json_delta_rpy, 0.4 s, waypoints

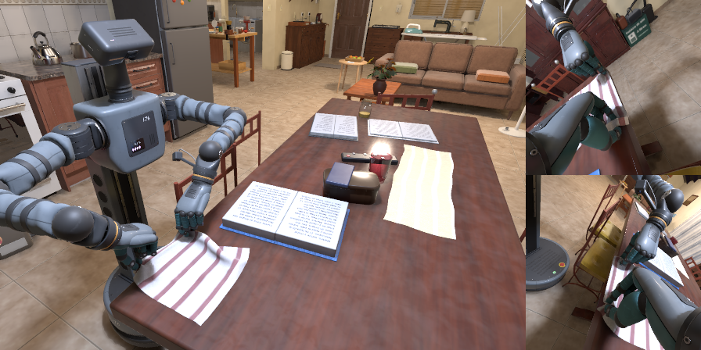R 407 -296 32, 0 2 -100, 4 100 2, 0, tips 15 31 123, 19 45 124, 6 45 62, -10 43 56, -22 42 51. L 414 -134 14, 1 -2 -100, -11 99 -2, 4, tips 15 -36 123, 16 -66 124, 7 -44 67, -10 -41 59, -21 -40 53. Camera 906 -600 568, -42 75 -50, 87 50 1

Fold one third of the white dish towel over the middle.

{"right": {"position": {"x": 0.2, "y": -0.5, "z": -0.3}, "thumb": {"thumb_x": 1.1, "thumb_y": 12.3, "thumb_z": -3.5}, "index": {"index_x": 1.0, "index_y": -12.2, "index_z": -5.8}, "middle": {"middle_x": 0.0, "middle_y": 0.0, "middle_z": 0.4}, "ring": {"ring_x": -0.2, "ring_y": 0.3, "ring_z": -0.3}, "little": {"little_x": 0.4, "little_y": 0.0, "little_z": 0.0}}, "left": {"position": {"x": 0.3, "y": 0.1, "z": 6.9}, "rotation": {"roll": 0.2, "pitch": 0.0, "yaw": 0.0}, "grip": 0.08, "thumb": {"thumb_x": 0.0, "thumb_y": 4.7, "thumb_z": 1.6}, "index": {"index_x": 0.1, "index_y": -1.7, "index_z": 0.8}, "middle": {"middle_x": 0.0, "middle_y": 0.0, "middle_z": 2.1}, "ring": {"ring_x": -0.4, "ring_y": -0.2, "ring_z": 2.4}, "little": {"little_x": 0.3, "little_y": 0.2, "little_z": 2.6}}}
